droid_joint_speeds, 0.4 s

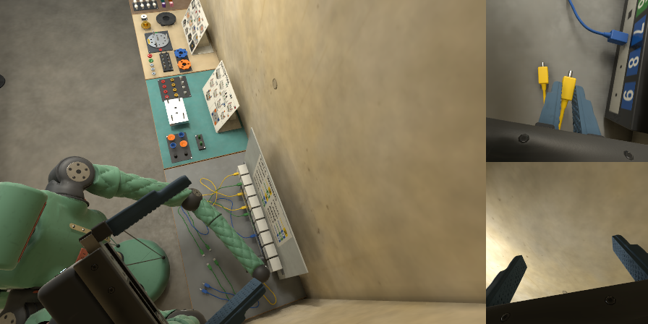R joints 113 1 0 83 42 -102 31, 635 -126 2211, 77 64 0, 59 -72 -36, 110. L joints 49 7 -62 65 31 -116 153, 826 22 922, -16 48 -86, 95 31 0, 15. Torso joints 931. Base. Camera 636 -172 2463, 9 45 -89, 100 -1 10

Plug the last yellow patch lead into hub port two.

[0.00, 0.00, 0.00, 0.00, 0.00, 0.00, 0.00, 0.00, 0.02, 0.13, -0.16, 0.23, 0.12, 0.00, 0.04, 1.00, -0.001, 0.000, 0.000, 0.000]
